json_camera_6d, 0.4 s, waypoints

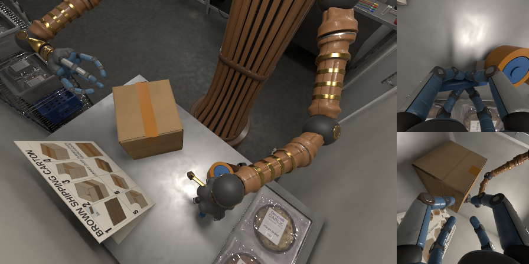R -417 -204 722, 84 52 12, 17 -5 -98, 60, tips 0 -40 179, 40 0 179, 0 40 179, -40 0 179. L 46 271 699, -10 44 89, -13 -89 43, 17, tips 0 19 174, 13 6 173, -12 -18 174, -23 -6 176. Base. Camera 1700, 9 -44 -89
{"right": {"position": [-0.417, -0.204, 0.722], "rotation": [0.510, -0.850, 0.131, 0.169, -0.050, -0.984], "gripper": 0.060, "thumb": [0.000, -0.040, 0.179], "index": [0.040, 0.000, 0.179], "middle": [0.000, 0.040, 0.179], "ring": [-0.040, 0.000, 0.179]}, "left": {"position": [0.046, 0.271, 0.699], "rotation": [-0.986, 0.074, -0.149, -0.132, -0.894, 0.428], "gripper": 0.017, "thumb": [0.000, 0.019, 0.174], "index": [0.013, 0.006, 0.173], "middle": [-0.012, -0.018, 0.174], "ring": [-0.023, -0.006, 0.176]}, "base": [0.000, 0.000, 0.000]}

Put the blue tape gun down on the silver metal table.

{"right": {"position": [-0.399, -0.192, 0.782], "rotation": [0.472, -0.840, -0.269, -0.241, 0.170, -0.956], "gripper": 0.060, "thumb": [0.000, -0.040, 0.179], "index": [0.040, 0.000, 0.179], "middle": [0.000, 0.040, 0.179], "ring": [-0.040, 0.000, 0.179]}, "left": {"position": [0.042, 0.287, 0.731], "rotation": [-0.987, 0.079, -0.142, -0.132, -0.900, 0.416], "gripper": 0.003, "thumb": [-0.002, -0.003, 0.158], "index": [-0.009, -0.019, 0.155], "middle": [0.008, 0.014, 0.151], "ring": [0.013, 0.018, 0.149]}, "base": [0.000, 0.000, 0.000]}
